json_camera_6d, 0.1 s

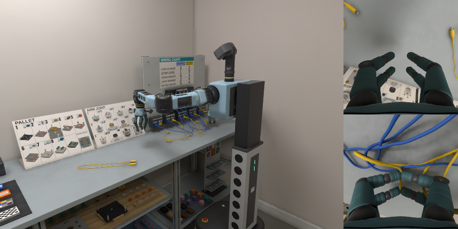R 364 88 2046, 12 96 24, 10 -25 96, 0, tips 19 -5 110, 19 7 110, -19 7 110, -19 -8 110. L -208 82 1551, 1 97 26, -37 24 -90, 24, tips 18 20 131, 19 -20 131, -19 -20 131, -19 20 131. Base. Camera 626, -2 -97 -25
{"right": {"position": [0.364, 0.088, 2.046], "rotation": [-0.988, 0.089, 0.123, 0.097, -0.251, 0.963], "gripper": 0.000, "thumb": [0.019, -0.005, 0.110], "index": [0.019, 0.007, 0.110], "middle": [-0.019, 0.007, 0.110], "ring": [-0.019, -0.008, 0.110]}, "left": {"position": [-0.208, 0.082, 1.551], "rotation": [0.928, 0.084, -0.364, -0.373, 0.242, -0.896], "gripper": 0.024, "thumb": [0.018, 0.020, 0.131], "index": [0.019, -0.020, 0.131], "middle": [-0.019, -0.020, 0.131], "ring": [-0.019, 0.020, 0.131]}, "base": [0.000, 0.000, 0.000]}

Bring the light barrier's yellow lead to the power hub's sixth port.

{"right": {"position": [0.365, 0.086, 2.048], "rotation": [-0.956, 0.047, 0.288, 0.269, -0.247, 0.931], "gripper": 0.000, "thumb": [0.019, 0.003, 0.104], "index": [0.019, -0.004, 0.101], "middle": [-0.019, -0.006, 0.100], "ring": [-0.019, 0.005, 0.100]}, "left": {"position": [-0.207, 0.082, 1.552], "rotation": [0.928, 0.084, -0.364, -0.373, 0.242, -0.896], "gripper": 0.025, "thumb": [0.019, 0.020, 0.131], "index": [0.019, -0.021, 0.131], "middle": [-0.019, -0.021, 0.130], "ring": [-0.019, 0.021, 0.131]}, "base": [0.000, 0.000, 0.000]}
